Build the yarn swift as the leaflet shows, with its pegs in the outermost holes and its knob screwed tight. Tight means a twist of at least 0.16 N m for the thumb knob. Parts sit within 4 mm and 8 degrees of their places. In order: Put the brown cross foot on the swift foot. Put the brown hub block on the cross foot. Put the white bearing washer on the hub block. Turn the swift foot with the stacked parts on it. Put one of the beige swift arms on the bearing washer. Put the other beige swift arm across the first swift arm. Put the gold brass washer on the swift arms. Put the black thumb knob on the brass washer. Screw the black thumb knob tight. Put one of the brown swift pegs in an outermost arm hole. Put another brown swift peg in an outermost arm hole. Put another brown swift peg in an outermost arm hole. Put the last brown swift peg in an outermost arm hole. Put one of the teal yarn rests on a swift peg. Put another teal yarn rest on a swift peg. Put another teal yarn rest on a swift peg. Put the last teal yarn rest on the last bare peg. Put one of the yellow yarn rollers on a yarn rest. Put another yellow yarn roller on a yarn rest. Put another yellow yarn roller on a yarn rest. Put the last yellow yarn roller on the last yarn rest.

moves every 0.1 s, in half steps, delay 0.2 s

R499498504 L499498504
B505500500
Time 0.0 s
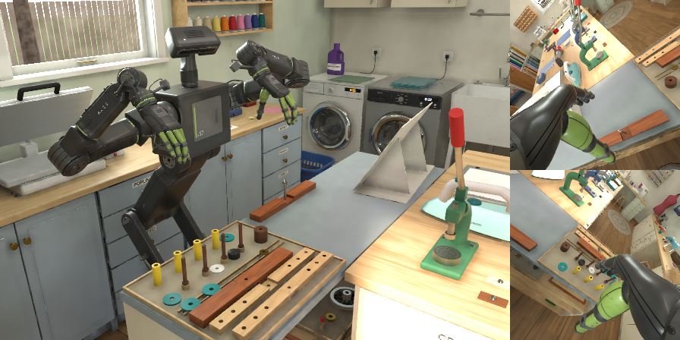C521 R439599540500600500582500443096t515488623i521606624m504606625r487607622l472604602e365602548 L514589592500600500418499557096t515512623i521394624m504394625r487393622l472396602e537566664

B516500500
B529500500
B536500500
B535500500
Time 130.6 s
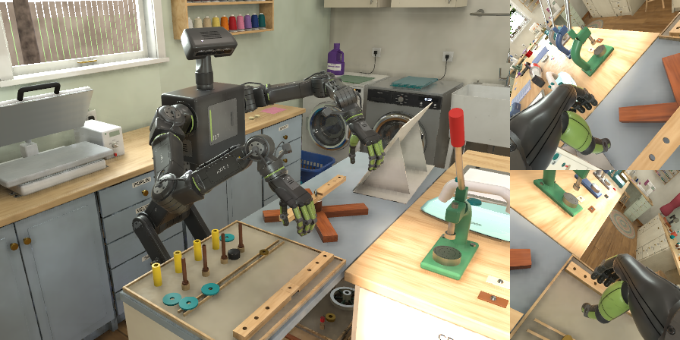C521 R524637501499600500581501442046t515516624i521577625m504578625r488578622l473580610e439624530 L585626587500600500443500582065t515493625i521414625m504414626r488413622l473411609e565579684

R476502423500502500500
R478506422
R477512427498502498500
R475520431
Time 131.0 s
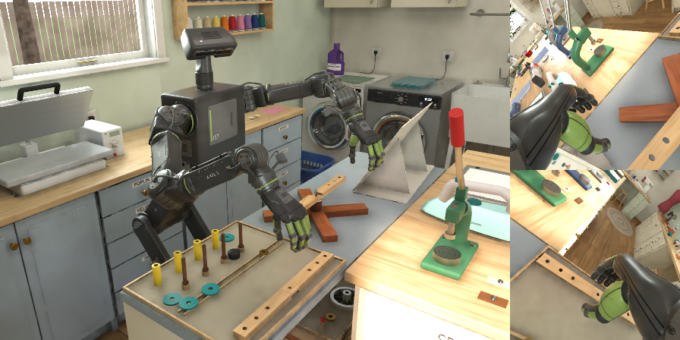C521 R519637483499600501581501441046t515516624i521577625m504578625r488578622l473580610e438620528 L585626587500600500443500582065t515493625i521414625m504414626r488413622l473411609e565580684

R478530439498502500500
R484536450
R486532464498502500500
R488524474
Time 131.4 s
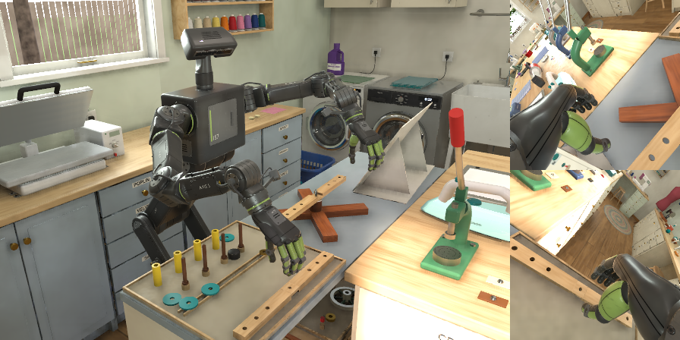C521 R514642469499600500580501440046t515516624i521577625m504578625r488578622l473580610e439618528 L585626586500600500443500582065t515493625i521414625m504414626r488413622l473411609e565580684

R492516485
R495508493
R498502498
hold
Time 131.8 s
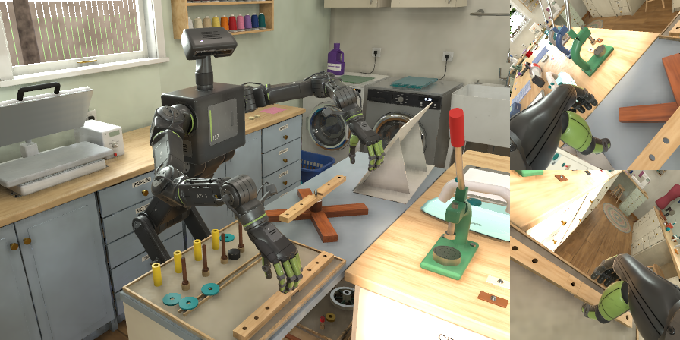C521 R512649462499600500579501439046t515516624i521577625m504578625r488578622l473580610e440618528 L585626586500600500443500582065t515493625i521414625m504414626r488413622l473411609e565580684

hold
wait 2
R499496506
R501496506
hold
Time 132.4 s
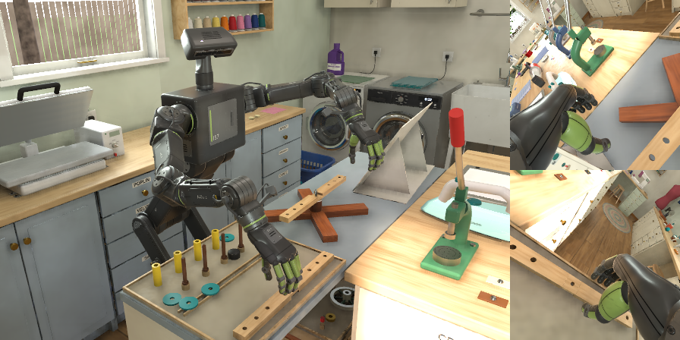C521 R512649462499600500579501439046t515516624i521577625m504578625r488578622l473580610e441618528 L585626587500600500443500582065t515493625i521414625m504414626r488413622l473411609e565580684

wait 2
R499498504
R499502504
R499504504
R501506504
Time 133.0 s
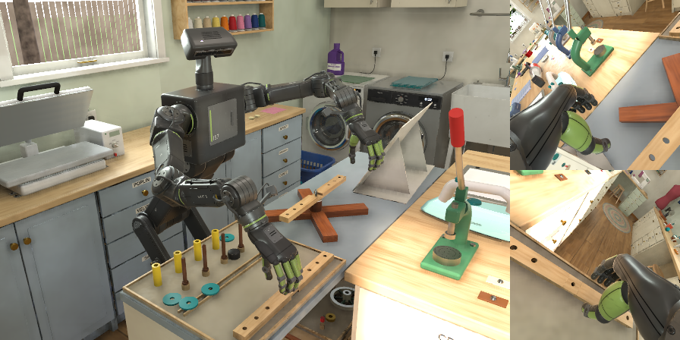C521 R512649462499600500579501439046t515516624i521577625m504578625r488578622l473580610e441618528 L585626587500600500443500582065t515493625i521414625m504414626r488413622l473411609e565580684

R501506504
R500508502
R500508502
R501508504
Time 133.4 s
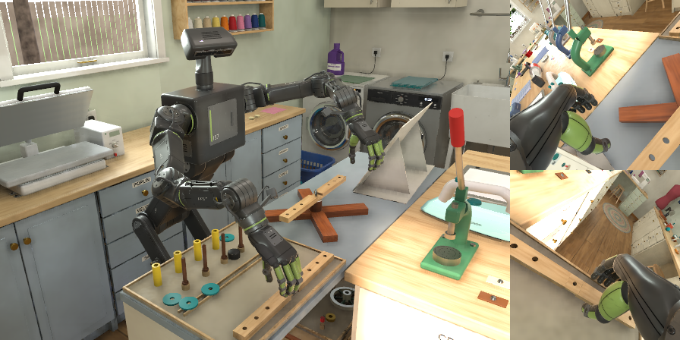C521 R512651462499600500579500439046t515516624i521577625m504578625r488578622l473580610e440619528 L585626587500600500443500582065t515493625i521414625m504414626r488413622l473411609e565580684

R501508504500500498500
R501508504
R498506502
R498506502
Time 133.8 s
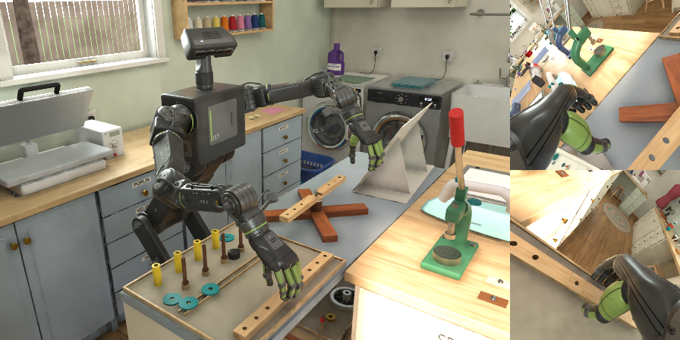C521 R512653462499600500579500439046t515516624i521577625m504578625r488578622l473580610e441620529 L585626586500600500443500582065t515493625i521414625m504414626r488413622l473411609e565580684

R498508502
R498508502
R500508502
R501508504
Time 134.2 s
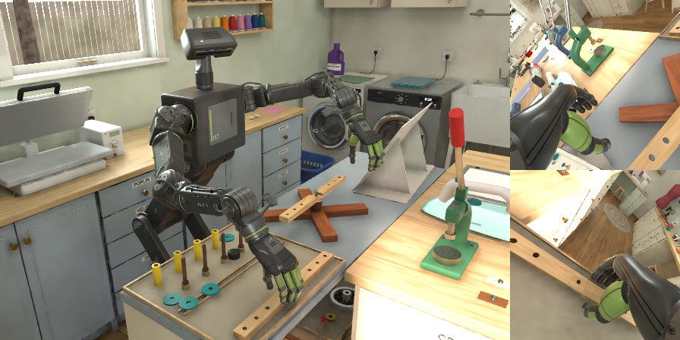C521 R512656462500600500579500439046t515516624i521577625m504578625r488578622l473580610e441621529 L585626587500600500443500582065t515493625i521414625m504414626r488413622l473411609e565580684

R499506504
R498504502
hold
hold
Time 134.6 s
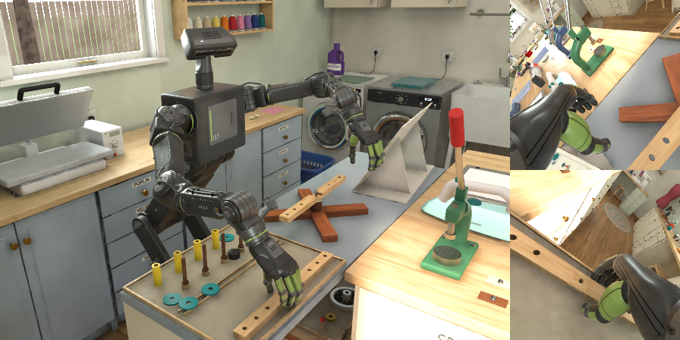C521 R512659462500600500579500439046t515516624i521577625m504578625r488578622l473580610e441622529 L585626587500600500443500582065t515493625i521414625m504414626r488413622l473411609e565580684

R501496504500500500500
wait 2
R500496502t500505500i500495500m500495500r500495500l500497500
hold
R502496502t500505500i500495500m500495500r500495500l500497500
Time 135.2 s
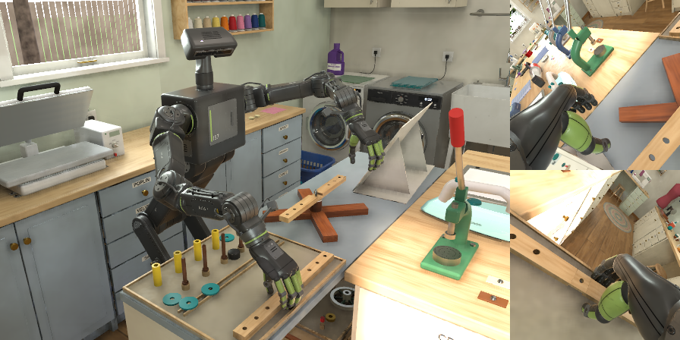C521 R513659462500600500579500439046t515516624i521577625m504577625r488578622l473580610e441622529 L585626587500600500443500582065t515493625i521414625m504414626r488413622l473411609e565580684

Rt500504500i500495500m500495500r500495500l500497500
Rt500504500i500495500m500495500r500495500l500497500
Ri500494500m500495500r500495500l500497500
Rt500504500i500494500m500495500r500495500l500496500
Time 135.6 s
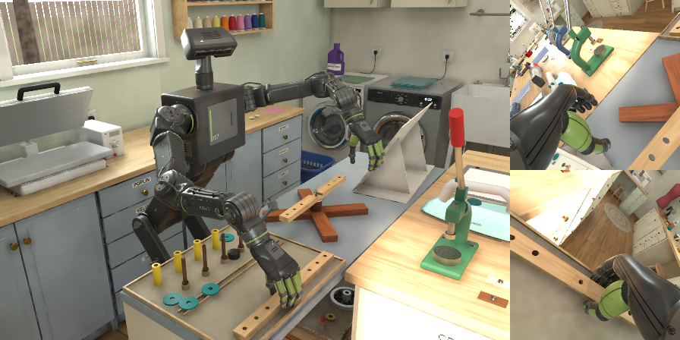C521 R513659461500600500579500439033t515522624i521570626m504570625r488570622l473576610e442621529 L585626587500600500443500582065t515493625i521414625m504414626r488413622l473411609e565580684

Rt500499500i500499500m500494500r500495500
Rt500509498i500495498m500498499r500495500l500490500
Rt502527492i499487496m501495498r500497499
Rt504542483i499480493m501492496r500495498
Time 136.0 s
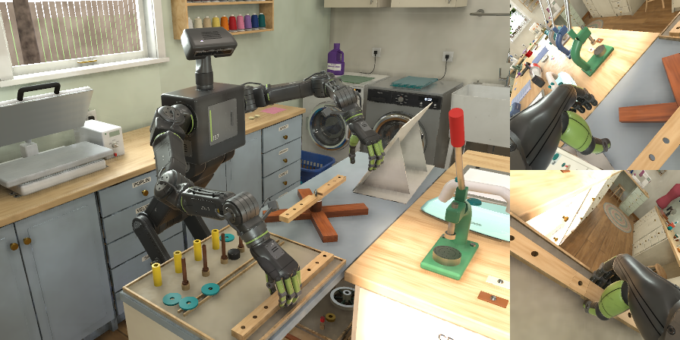C521 R513659461500600500579500439029t515521625i521566626m504566626r488565622l473571610e442621529 L585626587500600500443500582065t515493625i521414625m504414626r488413622l473411609e565580684

Rt505544480i499478491m501490495r500494498
R500494502i499475491m500487495l500498500
R500488502
R501478504i499474490r501493498
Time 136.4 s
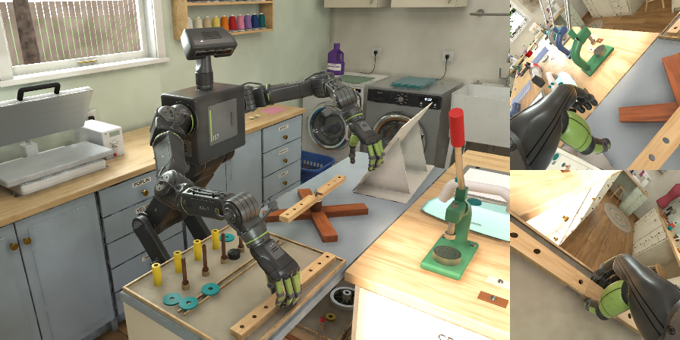C521 R513659461500600500579500439025t516526624i521566625m504566625r487565622l472563610e442621529 L585626587500600500443500582065t515493625i521414625m504414626r488413622l473411609e565580684

R500466502500500500500t503541481
R499454504
R500442510500498500500
R499434518500496500500
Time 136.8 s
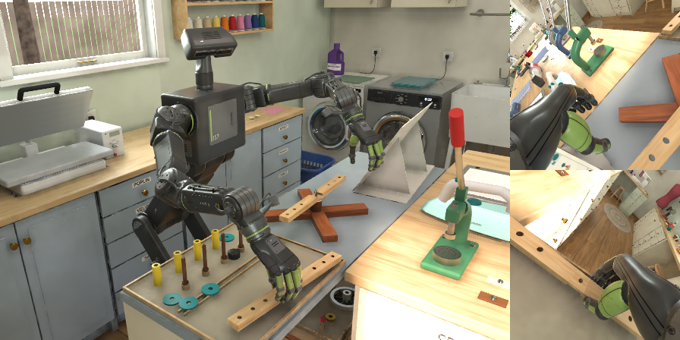C521 R513654461500600500580500439025t518526624i521567626m504566625r487564622l472562610e442619529 L585626586500600500443500582065t515493625i521414625m504414626r488413622l473411609e565580684

R497434531500490500500
R498438543500486500500t501541481
R504446550500484500500
R506456552502480500500
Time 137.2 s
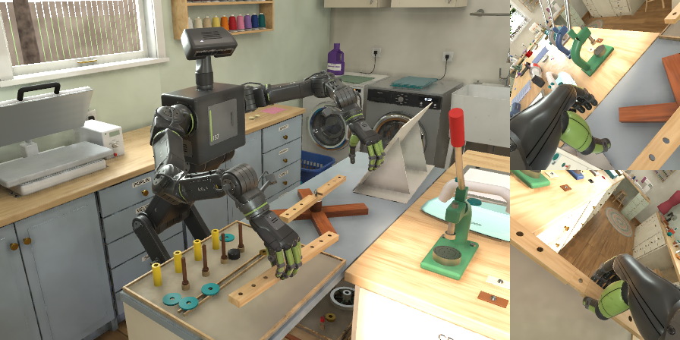C521 R513641466500600500583500444025t518526624i521567626m504566625r487564622l472562610e441616528 L585626587500600500443500582065t515493625i521414625m504414626r488413622l473411609e565580684

R508468551502476500500e493492497
R512480551500474500500
R513488549500472500500t500541481
R513492549502472500500
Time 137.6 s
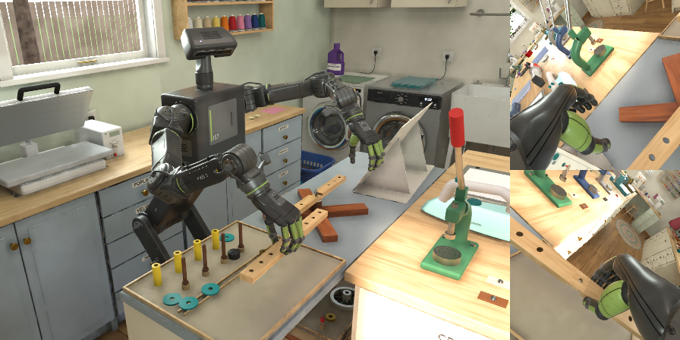C521 R515633477500600500591500458025t517526624i521567626m504566625r487564622l472562610e438615527 L585626587500600500443500582065t515493625i521414625m504414626r488413622l473411609e565579684

R513494549502472500500
R513496549500472500500
R513496549500472500500
R513498549500472500500
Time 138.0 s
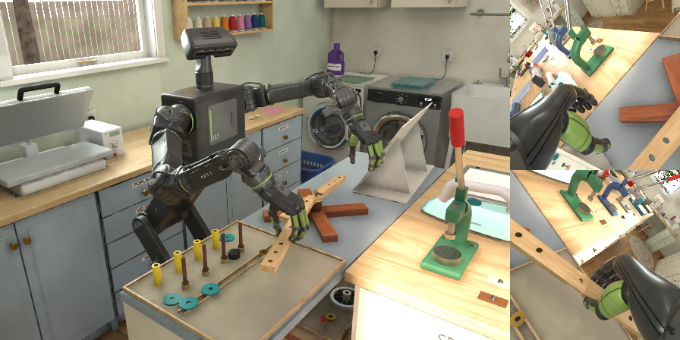C521 R518632487499600500598501478025t517526624i521567626m504566625r487564622l472562610e438616527 L585626587500600500443500582065t515493625i521414625m504414626r488413622l473411609e565579684

R513498549500472500500
R515498546502472500500t499541481
R515496546502472500500
R513494549500472500500
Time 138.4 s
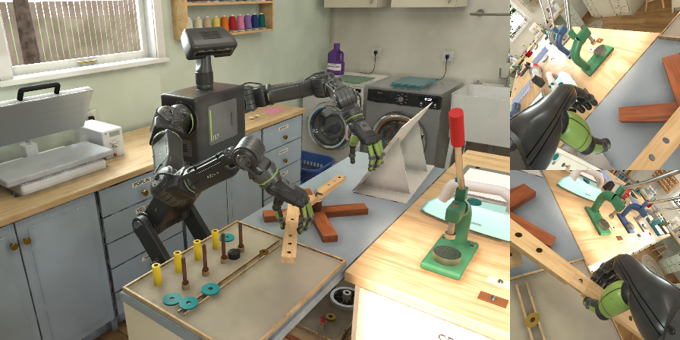C521 R521632496499600500600501497025t517526624i521567626m504566625r487564622l472562610e440618528 L585626587500600500443500582065t515493625i521414625m504414626r488413622l473411609e565579684

R513494549500472500500
R513496547500472500500
R515498546500472500500
R515498548500472500500
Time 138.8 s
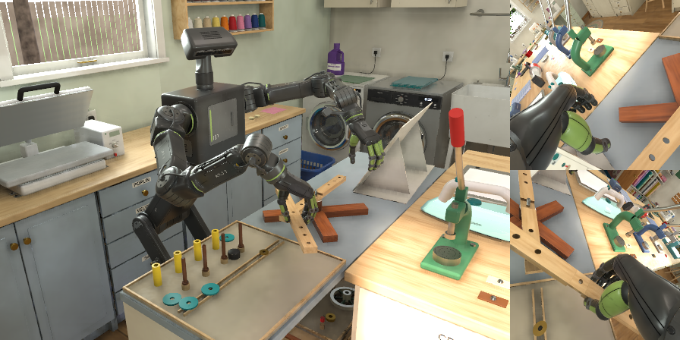C521 R524632506499600500598501519025t515526624i521566626m503566626r487565622l472562610e443618529 L585626587500600500443500582065t515493625i521414625m504414626r488413622l473411609e565579684

R515496548500472500500
R515494548502472500500
R517494546502472500500
R517496548500472500500
